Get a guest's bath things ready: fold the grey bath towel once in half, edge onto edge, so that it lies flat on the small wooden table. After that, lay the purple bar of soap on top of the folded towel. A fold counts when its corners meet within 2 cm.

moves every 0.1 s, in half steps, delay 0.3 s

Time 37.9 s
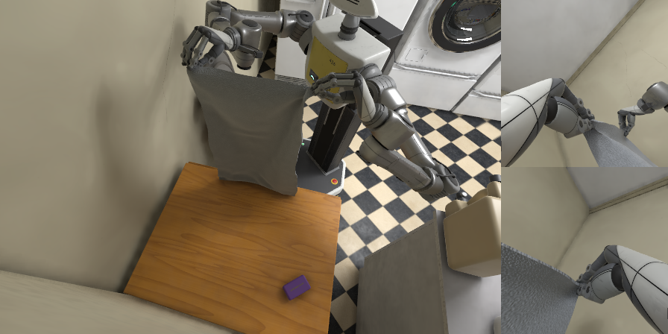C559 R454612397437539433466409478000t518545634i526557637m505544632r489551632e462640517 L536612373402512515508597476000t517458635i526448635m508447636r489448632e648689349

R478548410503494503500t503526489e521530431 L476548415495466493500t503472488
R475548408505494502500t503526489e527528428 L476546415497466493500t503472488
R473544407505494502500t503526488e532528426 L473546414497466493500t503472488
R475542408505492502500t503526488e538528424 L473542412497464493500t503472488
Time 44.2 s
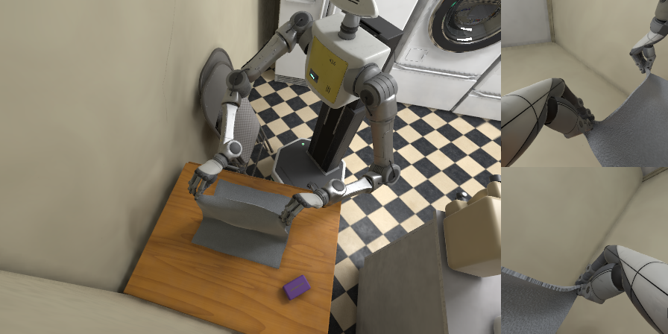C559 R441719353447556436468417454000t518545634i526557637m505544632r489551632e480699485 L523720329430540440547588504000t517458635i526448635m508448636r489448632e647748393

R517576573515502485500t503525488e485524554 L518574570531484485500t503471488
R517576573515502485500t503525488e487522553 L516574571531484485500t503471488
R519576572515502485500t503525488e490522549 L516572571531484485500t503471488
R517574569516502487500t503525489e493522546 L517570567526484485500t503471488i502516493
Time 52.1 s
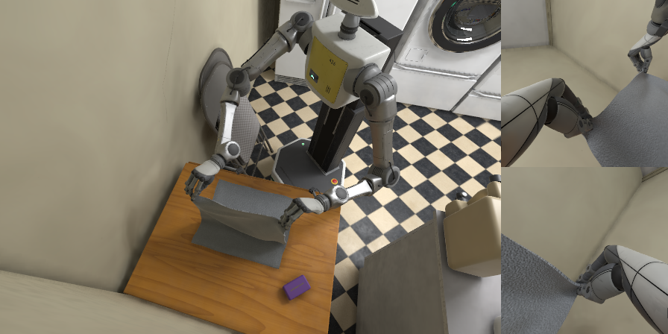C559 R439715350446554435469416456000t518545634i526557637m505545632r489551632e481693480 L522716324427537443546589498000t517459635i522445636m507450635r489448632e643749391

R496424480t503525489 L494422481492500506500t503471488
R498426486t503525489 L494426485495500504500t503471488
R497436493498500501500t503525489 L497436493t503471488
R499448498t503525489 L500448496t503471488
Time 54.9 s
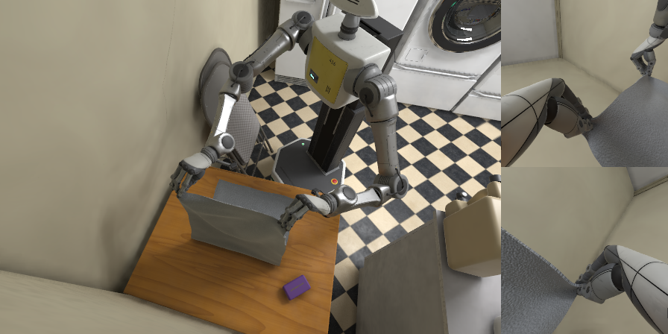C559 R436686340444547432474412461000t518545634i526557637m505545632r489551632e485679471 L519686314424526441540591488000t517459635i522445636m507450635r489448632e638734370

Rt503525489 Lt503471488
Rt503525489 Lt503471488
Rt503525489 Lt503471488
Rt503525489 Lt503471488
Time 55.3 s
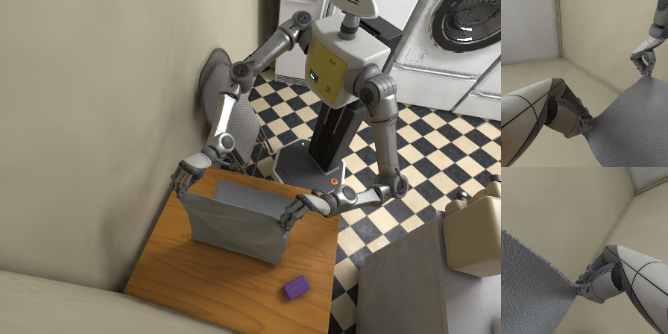C559 R436686340444547432474412461000t518545634i526557637m505545632r489551632e485679471 L519686314424526441540591488000t517459635i522445636m507450635r489448632e638734370

Rt503525489 Lt503471488
Rt503525489 Lt503471488
Rt503525489 Lt503471488
Rt503525489 Lt503471488
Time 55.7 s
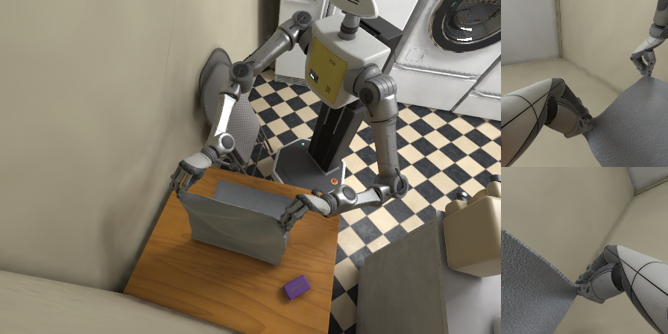C559 R436686340444547432474412461000t518545634i526557637m505545632r489551632e485679471 L519686314424526441540591488000t517459635i522445636m507450635r489448632e638734370

Rt503525489 Lt503471488
Rt503525489 Lt503471488
R502502506t503525489 L502502504t503471488
R502522506t503525489 L502522504t503471488
R502546504t503525489 L502548504t503471488
R501570502t503525489 L500574504t503471488
R501584502t503525489 L500588504t503471488e452572578
R503590507502500499500t503525489 L504594509502500499500t503471488e458566582
R508586520503500497500t503525489e518536497 L506592521505500496500t503471488e478550572
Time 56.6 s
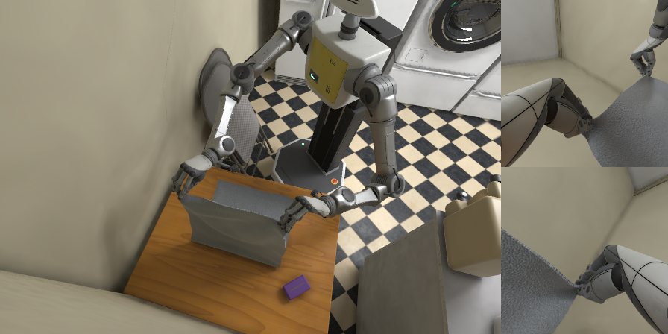C559 R436691340444547432474412461000t518545634i526557637m505545632r489551632e486681470 L519691314424526441540591488000t517459635i522445636m507450635r489448632e636739374

R515578541506500493500t503525489e477530533 L512578540511498491500t503471488
R519568561510502492500t503525489e449528560 L516562556517496489500t503471488
R520560570511502491500t503525489 L517554562519496488500t503471488
R520552565511502489500t503525489 L515550559517498489500t503471488
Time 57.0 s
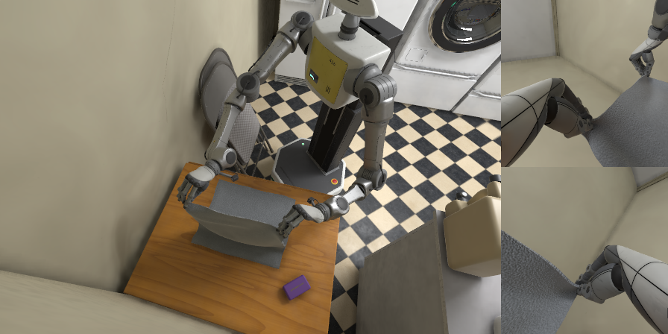C559 R436710340444548432473412460000t518545634i526557637m505545632r489551632e492690468 L519711316424528441541591489000t517459635i522445636m507450635r489448632e630752391

R516542550508500493500t503525489 L514540546514498492500t503471488
R512530534507500495500t503525489 L511528532510498494500t503471488
R506514519t503525489 L505512517507500495500t503471488
Rt503525489 Lt503471488
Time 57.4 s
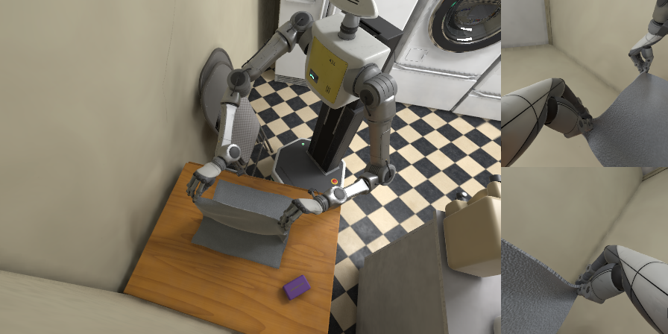C559 R439722352446555436468417455000t518545634i526557637m505545632r489551632e481695482 L522723326428539443548588500000t517459635i522445636m507450635r489448632e642751395

Rt503525489 Lt503471488
R502496504t503525489 Lt503471488
Rt503525489 Lt503471488
Rt503525489 Lt503471488
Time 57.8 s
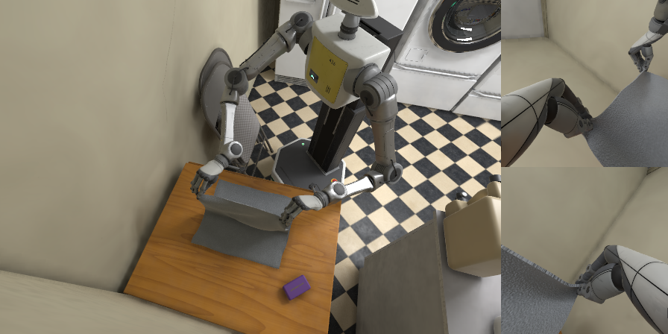C559 R441728358448559438465420452000t518545634i526557637m505545632r489551632e478697486 L524728331430546445551586507000t517459635i522445636m507450635r489448632e647749395

Rt503525489 Lt503471488
Rt503525489 Lt503471488
Rt503525489 Lt503471488
Rt503525489 Lt503471488
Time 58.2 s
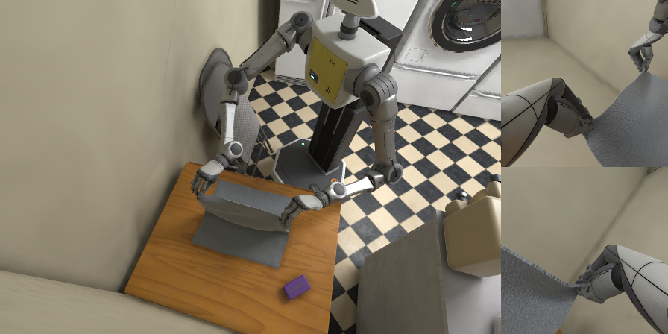C559 R441728358448559438465420452000t518545634i526557637m505545632r489551632e478697486 L524728331430546445551586507000t517459635i522445636m507450635r489448632e648749395

Rt503525489 Lt503471488
Rt503525489 Lt503471488
Rt503525489 Lt503471488
Rt503525489 Lt503471488
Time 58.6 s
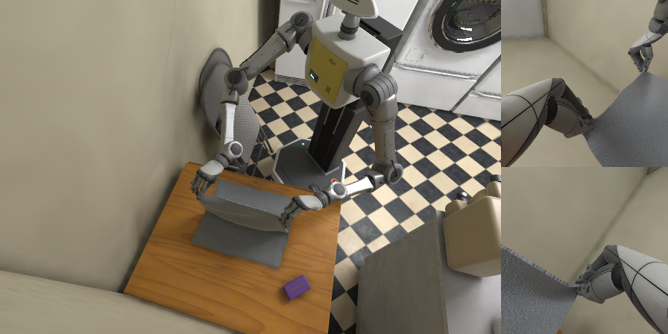C559 R441728358448559438465420452000t518545634i526557637m505545632r489551632e478697486 L524728331430546445551586507000t517459635i522445636m507450635r489448632e647749395

Rt503525489 Lt503471488
Rt503525489 Lt503471488
Rt503525489 Lt503471488
R502482506t503525489 L502482506498502501500t503471488
R503454507498500501500t503525489 L504454509496504502500t503471488
R506422510t503525489e478460509 L505426513493508505500t503471488
R510404513498500501500t503525489e473446513 L507406517492510506500t503471488
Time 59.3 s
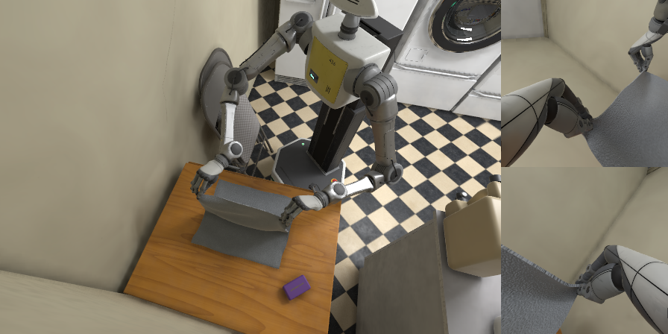C559 R441728358448559438465420452000t518545634i526557637m505545632r489551632e478697486 L524728331430546445551586507000t517459635i522445636m507450635r489448632e647749395

R508394514t503525489e473440513 L509394518492512506500t503471488
R508390514498502501500t503525489e477442514 L508390519492512506500t503471488
R508388514496502502500t503525489e480440510 L508390519490512506500t503471488
R508390514t503525489e484440509 L508390519490512506500t503471488
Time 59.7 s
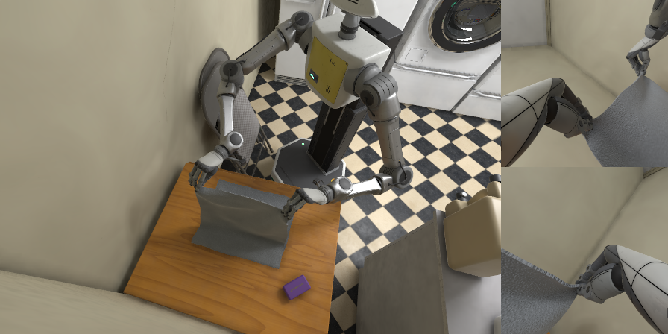C559 R443712359448558438466419453000t518545634i526557637m505545632r489551632e474690489 L525712333426541447549587500000t517459635i522445636m507450635r489448632e652742387

R506390515t503525489e486434508 L508392519490512506500t503471488
R509390516496500502500t503525489e489434509 L508390519490510506500t503471488
R509390518496502502500t503525489e492438507 L510392520490512508500t503471488
R508390520t503525489 L511392521490512508500t503471488
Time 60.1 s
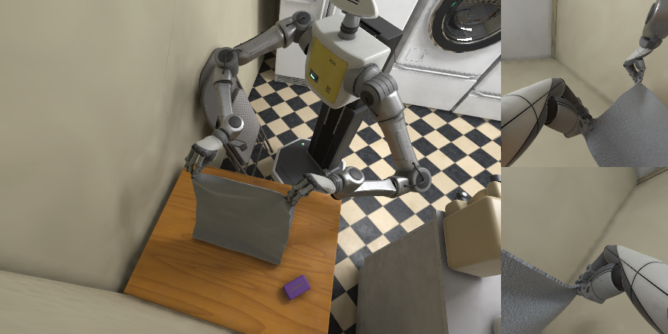C559 R444689362447557437466418454000t518545634i526557637m505545632r489551632e469677493 L526689337420535452545589490000t517459635i522445636m507450635r489448632e657727373

R511394526498502501500t503525489e495440513 L511396528490514508500t503471488
R513398536496502502500t503525489e493440520 L513400538489516509500t503471488
R514404546497504503500t503525489e492440529 L515406548487520512500t503471488
R517410558497504503500t503525489e491444536 L518412555486522514500t503471488
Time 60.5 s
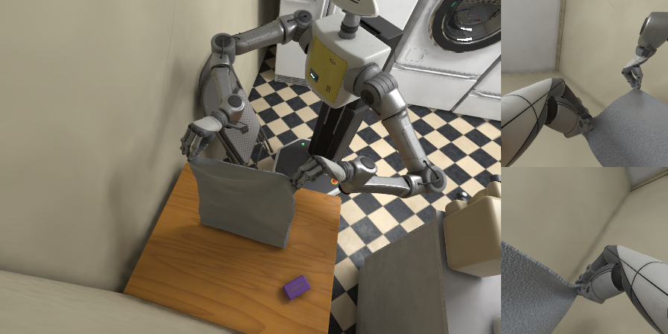C559 R446666365446556437466417456000t518545634i526557637m505545632r489551632e466663495 L528666341414528457539590480000t517459635i522445636m507450635r489448632e659713364

R520416565496504502500t503525489e491452541 L521418561487524516500t503471488
R520418570496504502500t503525489e492450544 L521420567489524515500t503471488
R520422570496506502500t503525489e495452545 L521424567489524515500t503471488
R520422570496506502500t503525489e497452546 L521426567487524516500t503471488
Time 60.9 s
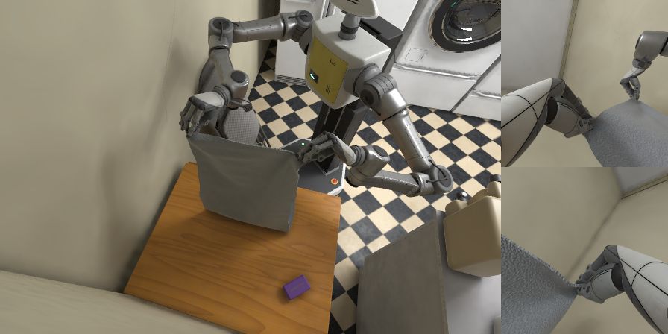C559 R449647375444553437466415459000t518545634i526557637m505545632r489551632e464650502 L531647351407518468528590468000t517459635i522445636m507450635r489448632e658706359

R520424570496506502500t503525489e499454546 L521426567487526516500t503471488
R520424570497506503500t503525489e501456545 L520426565488526513500t503471488
R519430568t503525489e503460544 L519432561490524513500t503471488
R518438564498504501500t503525489e504464542 L518440560491522515500t503471488
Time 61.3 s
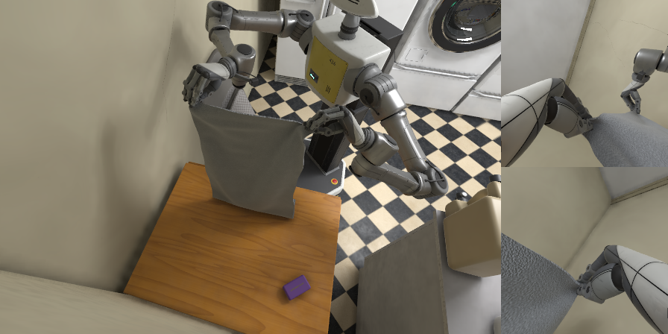C559 R453631389441551437466414462000t518545634i526557637m505545632r489551632e463640513 L535631365401505484512589457000t517459635i522445636m507450635r489448632e654705357

R515446559496506502500t503525489e504468537 L516448556493520514500t503471487
R513456553t503525489 L514456550494520511500t503471487
R513464549498504501500t503525489 L513464547494518511500t503471487
R514468546498504501500t503525489 L514470544496518510500t503471488
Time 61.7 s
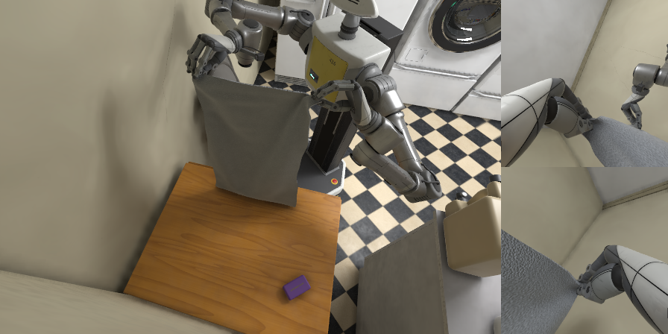C559 R457617402438549438466413465000t518545634i526557637m505545632r489551632e463631523 L539617378400495501495586450000t517459635i522445636m507450635r489448632e645703352

R512472545498504501500t503525489 L513474542497516508500t503471488
R512476540498504501500t503525489 L511476539497514508500t503471488
R508480531t503525489 L508482529497510508500t503471487
R504490516t503525489 L504492516t503471487
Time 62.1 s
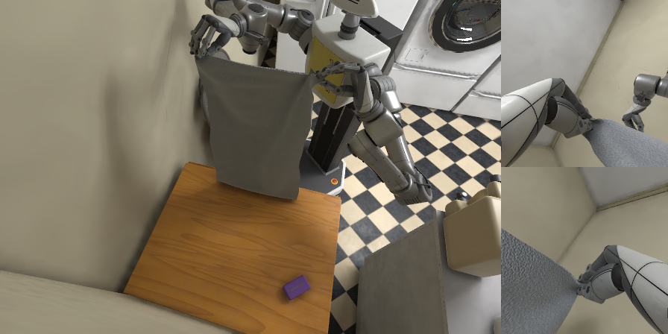C559 R459610410436547439466412467000t518545634i526557637m505545632r489551632e464626530 L541611387401489512484584448000t517459635i522445636m507450635r489448632e636703350

R502496506t503525489 Lt503471487
Rt503525489 L503498501500502500500t503471487
Rt503525489 Lt503471488
Rt503525489 Lt503471488
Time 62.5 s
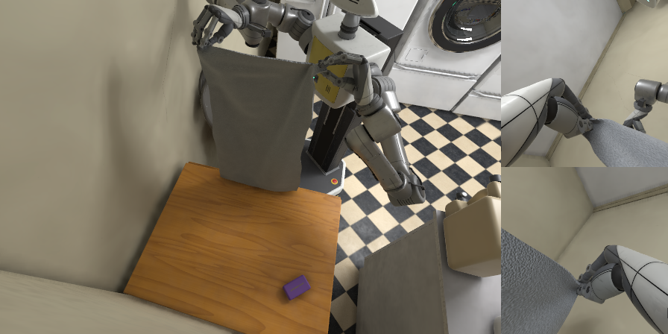C559 R461607416435547440465412468000t518545634i526557637m505545632r489551632e465624534 L543607392403485520477582448000t517459635i522445636m507450635r489448632e631703348

Rt503525489 Lt503471488
R500498504t503525489 Lt503471487
R497500503t503525489 L502500506t503471487
Rt503525489 Lt503471487
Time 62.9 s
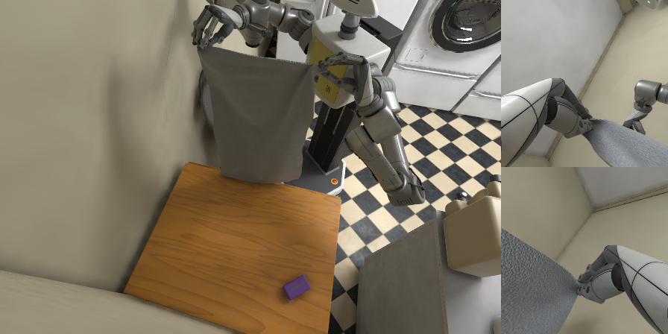C559 R461607416435547440465412468000t518545634i526557637m505545632r489551632e465624534 L543607392403485521476583449000t517459635i522445636m507450635r489448632e631703348

Rt503525489 Lt503471488
Rt503525489 Lt503471488
Rt503525489 L502498504t503471488
Rt503525489 Lt503471488
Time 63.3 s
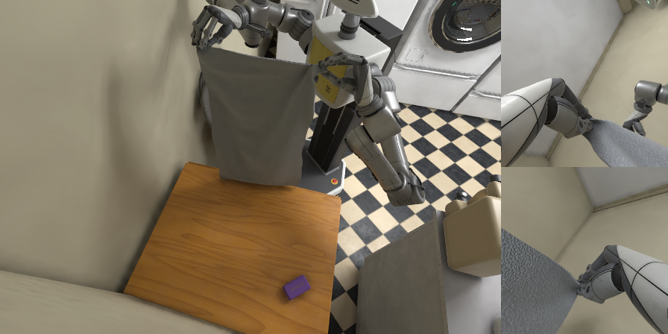C559 R460607416435547440465412468000t518545634i526557637m505545632r489551632e465625534 L543607392403485521477583449000t517459635i522445636m507450635r489448632e631704348

Rt503525489 Lt503471488
Rt503525489 Lt503471487
Rt503525489 Lt503471487
Rt503525489 Lt503471488
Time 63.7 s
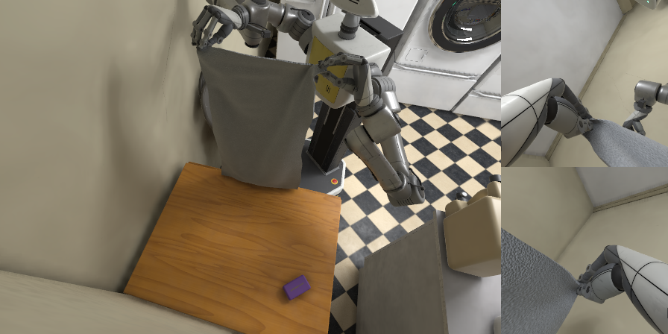C559 R460607416435547440465412468000t518545634i526557637m505545632r489551632e465625534 L543607392403485521477583449000t517459635i522445636m507450635r489448632e631704348

Rt503525489 Lt503471488
Rt503525489 Lt503471488
Rt503525489 Lt503471487
Rt503525489 Lt503471487
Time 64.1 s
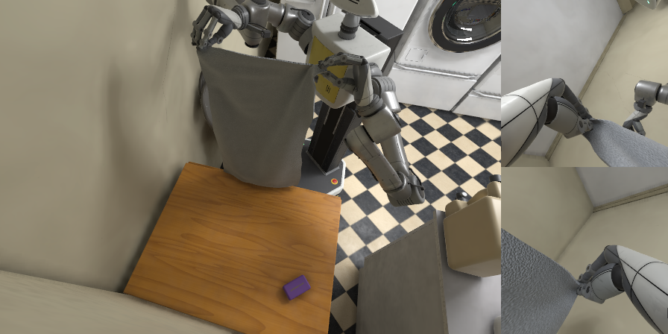C559 R460607416435547440465412468000t518545634i526557637m505545632r489551632e465625534 L543607392403485521477583449000t517459635i522445636m507450635r489448632e631704348

Rt503525489 Lt503471488
Rt503525489 Lt503471488
Rt503525489 Lt503471488
Rt503525489 Lt503471487
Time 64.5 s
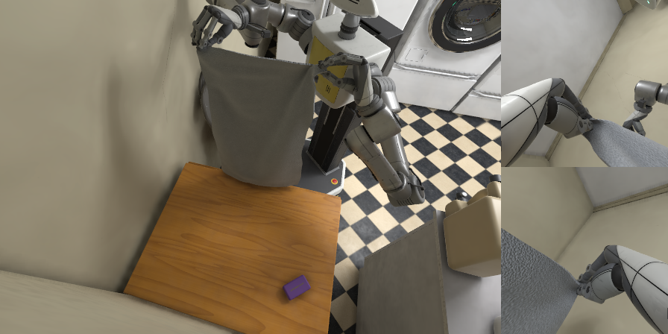C559 R460607416435547440465412468000t518545634i526557637m505545632r489551632e465625534 L543607392403485521477583449000t517459635i522445636m507450635r489448632e631704348

Rt503525489 Lt503471487
Rt503525489 Lt503471488
R501498502t503525489 L501498502500498500500t503471488
R497508486t503525489e501500487 L497508488502492495500t503471488
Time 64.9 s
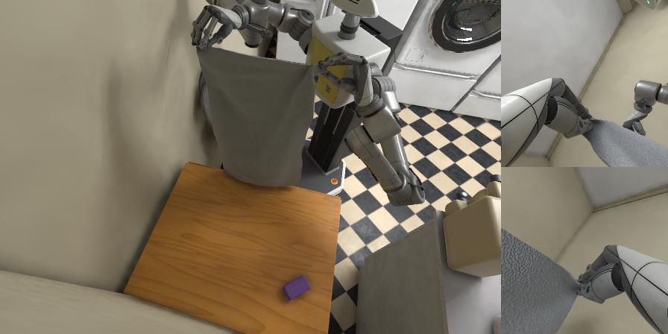C559 R460607416435547440465412468000t518545634i526557637m505545632r489551632e465625534 L543607392403485521477583449000t517459635i522445636m507450635r489448632e631704348

R492518469502498499500t503525489e499510470 L492518471507482491500t503471488
R489526453503496501500t503525489e495520461 L489526457512476487500t503471487
R485532443503496501500t503525489e494524455 L488528449514472486500t503471487
R482536440502496499500t503525489e497526450 L485530448514470486500t503471488
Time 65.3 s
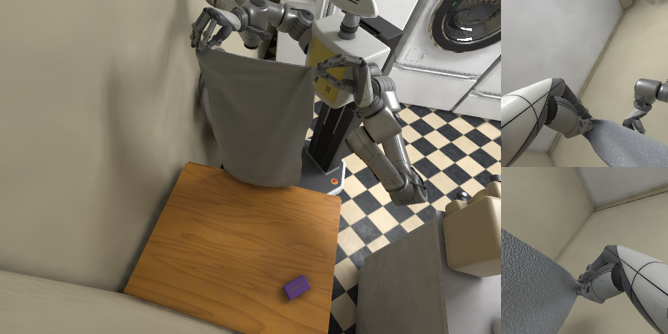C559 R460608415435547440465412468000t518545634i526557637m505545632r489551632e465624533 L542608391403487518479583449000t517459635i522445636m507450635r489448632e633703349

R482536440t503525489e498528449 L484532446514470486500t503471488
R481536439500496500500t503525489 L483534442515470485500t503471488
R482536434500496500500t503525489 L481534439516470487500t503471488
R480536430502496499500t503525489 L480534435516470487500t503471488
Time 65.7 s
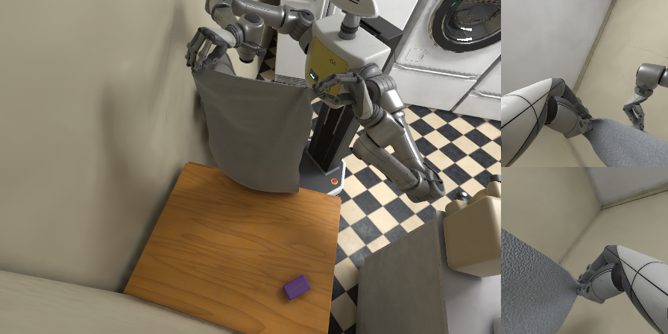C559 R456616401437549440466413465000t518545634i526557637m505545632r489551632e464628524 L538616377400497495499590456000t517459635i522445636m507450635r489448632e646700351

R479540428503496501500t503525489e509528438 L478536431517470489500t503471488
R479540427501496502500t503525489e512528439 L478538431517470489500t503472488
R480540426500496500500t503525489 L478538431518470491500t503472488e512464497
R480540426502496499500t503525489 L477538429518470491500t503472488e506460493
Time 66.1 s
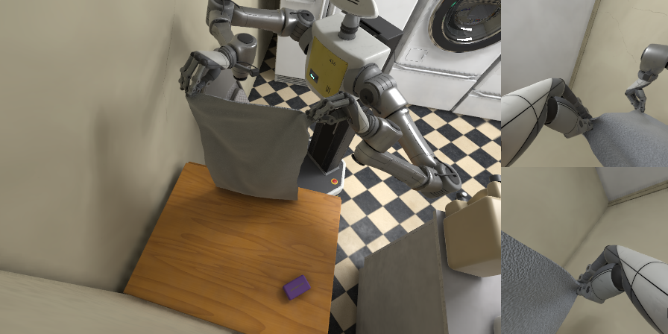C559 R452623388439550439466413463000t518545634i526557637m505545632r489551632e465634512 L535623364403507477515593466000t517459635i522445636m507450635r489448632e655694353

R480538426502496499500t503525489 L479536427519470492500t503472488e496462491
R478538425500496500500t503525489 L479536427519470492500t503472488e484464487
R479538428500496500500t503525489 L478534431519470492500t503472488
R485532441t503525489 L481528443515476494500t503472488
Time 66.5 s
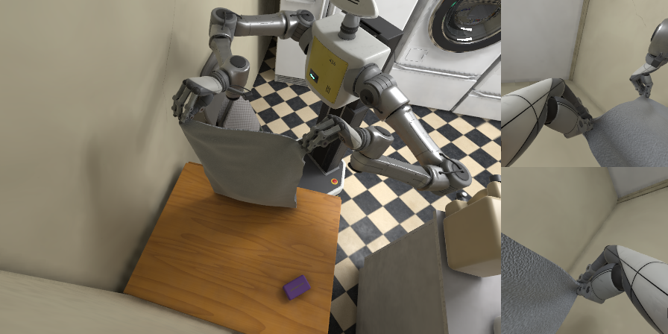C559 R447633369440552438467414460000t518545634i526557637m505545632r489551632e468640499 L529633346412519457528595485000t517458635i522445636m507450635r489448632e658687353

R490518459t503525489 L488518460511482495500t503472488
R495506483t503525489 L494508481506490498500t503472488
R500498500t503525489 Lt503472488
R502496506t503525489 L502496504500498500500t503472488
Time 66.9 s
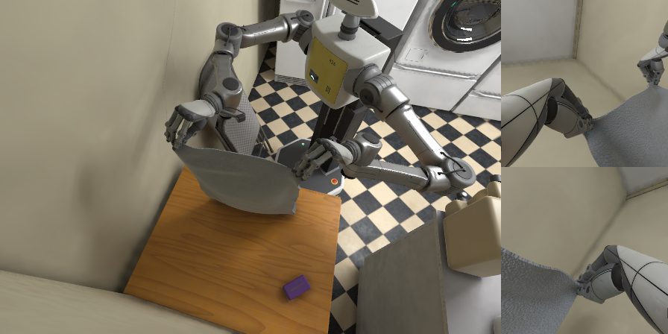C559 R442641354442553438467415459000t518545634i526557637m505545632r489551632e473647486 L525641331422529445533594502000t517458635i522445636m507450635r489448632e655681351

R502498504500498500500t503525489 L502496506t503472488
R502498504t503525489 Lt503472488
Rt503525489 Lt503472488
Rt503525489 Lt503472488
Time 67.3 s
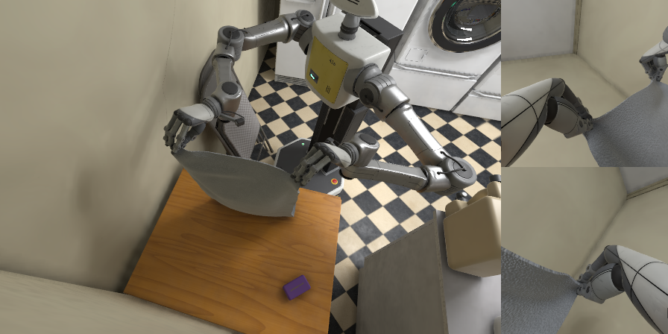C559 R442642353442552437468415459000t518545634i526557637m505545632r489551632e475648483 L525642329424530443534594505000t517458635i522445636m507450635r489448632e654679350

Rt503525489 Lt503472488
Rt503525489 Lt503472488
Rt503525489 Lt503472488
Rt503525489 Lt503472488
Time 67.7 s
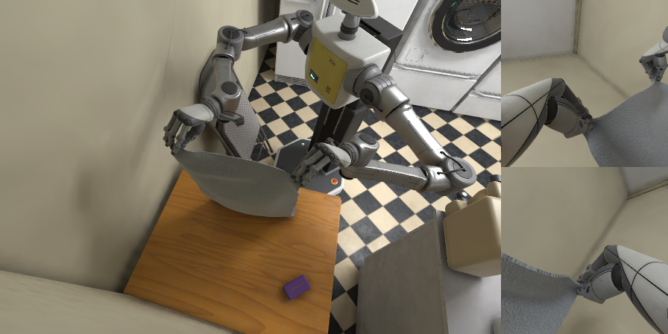C559 R442642352442552437468415459000t518545634i526557637m505545632r489551632e475648483 L525642329424531443534594505000t517458635i522445636m507450635r489448632e654679350

Rt503525489 Lt503472488
Rt503525489 Lt503472488
Rt503525489 Lt503472488
Rt503525489 Lt503472488
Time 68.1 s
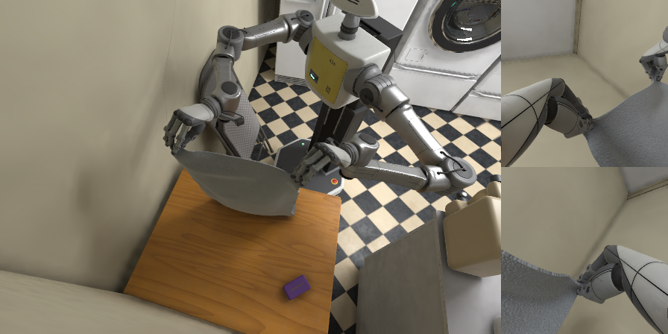C559 R442642352442552437468415459000t518545634i526557637m505545632r489551632e475648483 L525642329424531443534594505000t517458635i522445636m507450635r489448632e654679350

Rt503525489 Lt503472488
Rt503525489 Lt503472488
Rt503525489 Lt503472488
Rt503525489 Lt503472488
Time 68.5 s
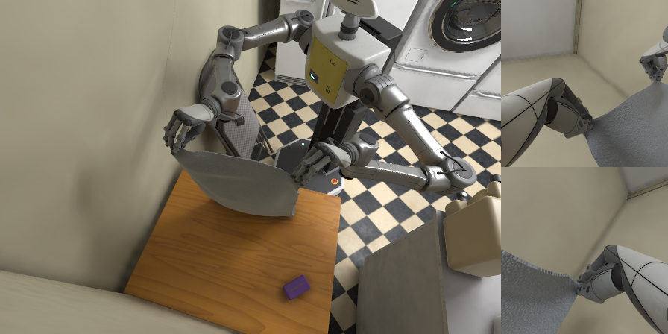C559 R442642352443552437468415459000t518545634i526557637m505545632r489551632e475648483 L525642329424530443534594505000t517458635i522445636m507450635r489448632e654679350

Rt503525489 Lt503472488
Rt503525489 Lt503472488
Rt503525489 Lt503472488
Rt503525489 Lt503472488
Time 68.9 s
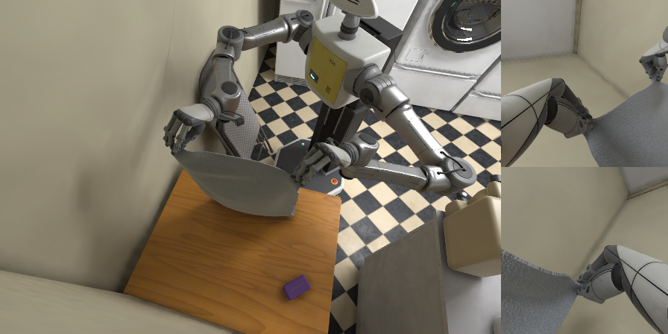C559 R442642352443552437468415459000t518545634i526557637m505545632r489551632e475648483 L525642329424530443534594505000t517458635i522445636m507450635r489448632e654679350

Rt503525489 Lt503472488
Rt503525489 Lt503472488
Rt503525489 Lt503472488
Rt503525489 Lt503472488
Rt503525489 Lt503472488
Rt503525489 Lt503472488
Rt503525489 Lt503472488
R499510498t503525489 L500510500502498499500t503472488
R497534488t503525489 L499534492502496499500t503472488
R495562476t503525489e518542469 L497560482504494500500t503472488e489554505
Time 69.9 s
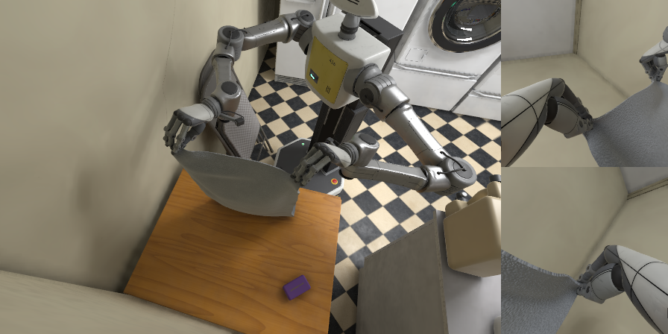C559 R442642352443552437468415459000t518545634i526557637m505545632r489551632e475648483 L525642329424530443534594505000t517458635i522445636m507450635r489448632e654679350

R493582466t503525489e523554462 L496582474506492500500t503472488e486568508
R491592463501498502500t503525489e530564457 L495592472506490500500t503472488e486580512
R492596464t503525489e536570455 L496594474506490500500t503472488e483586518
R493594473t503525489e537566459 L496592480504492498500t503472488e486584523
